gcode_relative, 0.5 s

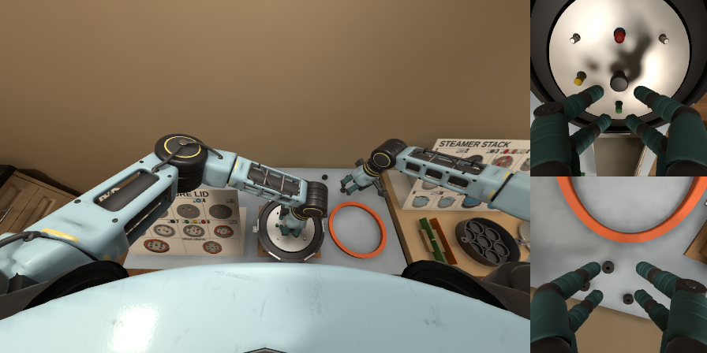R 424 -342 111, 3 2 -100, -36 93 1, 37, tips 19 -27 131, 19 27 131, -19 27 131, -19 -27 131. L 284 -77 113, 0 20 -98, -100 3 0, 32, tips 18 24 131, 19 -24 131, -19 -16 129, -19 16 129. Base. Head 0 60. Camera 120 -3 729, 49 0 -87, 0 -100 0

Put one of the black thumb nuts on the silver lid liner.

T1 G91 G1 X36.9 Y-3.1 Z-35.5 A0.3 B-1.2 C-1.0 S37.4
T2 G91 G1 X64.5 Y44.9 Z24.3 A-2.4 B0.0 C-0.1 S33.9
T2 M100 (index) 0.0 1.4 0.7
T2 M100 (middle) 0.0 -1.9 1.1
T2 M100 (ring) 0.0 3.0 1.1
